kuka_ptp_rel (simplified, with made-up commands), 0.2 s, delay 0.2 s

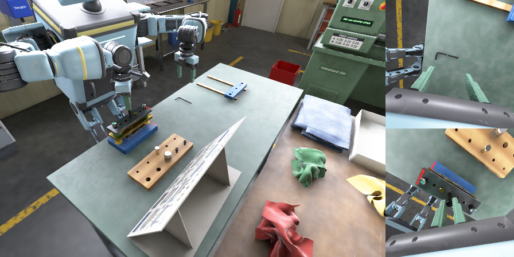R joints 127 34 -100 123 -78 82 38, 374 -112 171, 0 0 -100, 75 -67 0, 15. L joints 109 60 -84 129 93 -94 -18, 373 251 151, 0 0 -100, 100 5 0, 70. Torso joints 457. Base. Camera 975 -494 660, -44 60 -67, 78 62 4

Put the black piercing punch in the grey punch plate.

R: PTP_REL {A1 -0.33, A2 -0.03, A3 -0.21, A4 0.08, A5 -0.45, A6 -0.22, A7 0.12}
R: GRIP(0.4)
